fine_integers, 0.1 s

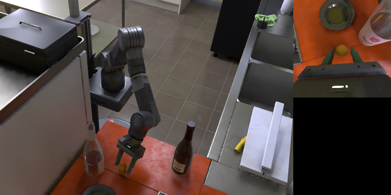R 421 -567 53, -12 -50 -86, -97 22 0, 54. Camera 733 -1199 1106, -26 69 -68, 91 40 7
42059,-56716,5349,16707,-20958,4627,5429

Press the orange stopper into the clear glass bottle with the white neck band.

41862,-57592,3878,16708,-20939,4644,5280
